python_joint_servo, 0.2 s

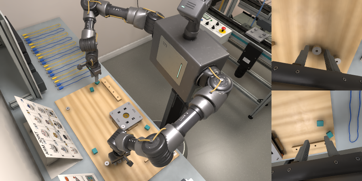R joints 96 51 -123 119 -63 -10 -34, 420 -353 157, 1 0 -100, 14 -99 0, 42. L joints 80 17 -123 84 -53 -7 -112, 506 179 30, 0 0 -100, 100 0 0, 43. Torso joints 905. Base. Camera 715 571 1250, -35 -51 -79, -87 49 7
right.servo_j([1.675, 0.890, -2.144, 2.070, -1.103, -0.175, -0.591])
right.gripper.move(0.042)
left.servo_j([1.390, 0.304, -2.147, 1.474, -0.929, -0.118, -1.961])
left.gripper.move(0.043)
torso.move(0.905)
base.move(0.000, 0.000, 0.000)

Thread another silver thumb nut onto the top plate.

left.servo_j([1.374, 0.297, -2.151, 1.452, -0.917, -0.119, -1.973])
